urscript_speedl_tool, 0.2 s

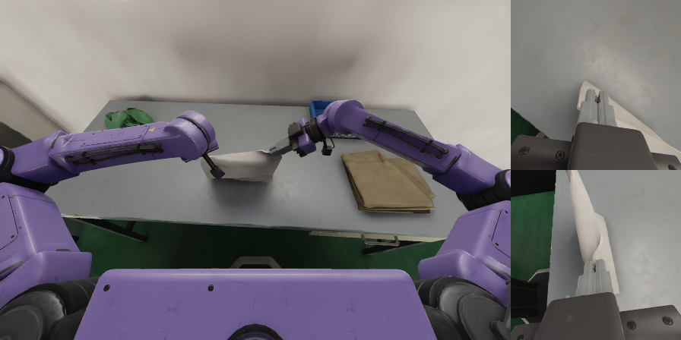R 62 425 344, -74 67 2, 0 -3 100, 3. L -168 418 338, -20 84 50, 88 -6 47, 4. Base. Head 0 57. Camera 1454, 0 84 54, 100 0 0

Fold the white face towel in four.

speedl(in_tool([0.090, 0.109, -0.088, -0.07, -0.01, -0.04]), a=5) # right
rq_move(250) # right
speedl(in_tool([0.146, 0.050, -0.055, -0.30, 0.27, 0.21]), a=5) # left
rq_move(255) # left
set_base([0.000, 0.000, 0.00])
set_head([0.00, 0.00])
